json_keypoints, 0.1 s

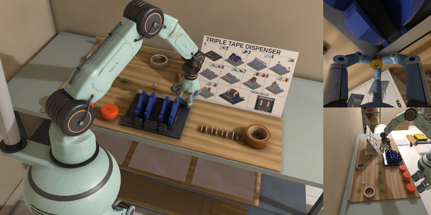R 460 -276 42, 0 0 -100, 93 37 0, 22, tips 0 -21 132, 17 9 132, -14 9 132. Base. Camera -613 -478 1035, 69 21 -69, 32 -95 3
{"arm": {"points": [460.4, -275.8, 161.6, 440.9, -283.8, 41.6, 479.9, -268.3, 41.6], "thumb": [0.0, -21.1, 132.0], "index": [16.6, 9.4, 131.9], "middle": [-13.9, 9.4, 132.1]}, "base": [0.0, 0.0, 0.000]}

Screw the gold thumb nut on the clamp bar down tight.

{"arm": {"points": [459.7, -276.4, 161.6, 446.7, -275.5, 41.7, 472.5, -277.7, 41.6], "thumb": [0.0, -13.0, 128.4], "index": [7.6, 4.4, 126.4], "middle": [-5.7, 2.7, 126.1]}, "base": [0.0, -0.1, 0.000]}
